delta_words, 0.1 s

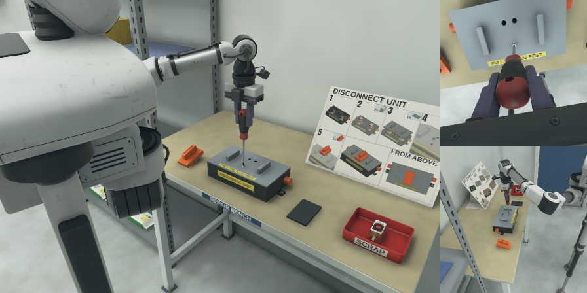R 64 416 922, 1 100 0, 78 -1 -62, 31. Base. Camera 649, -1 48 88, 100 3 0

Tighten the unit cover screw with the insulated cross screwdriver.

R right 1 down 1 near 1 cw 24 close 10 B500500500
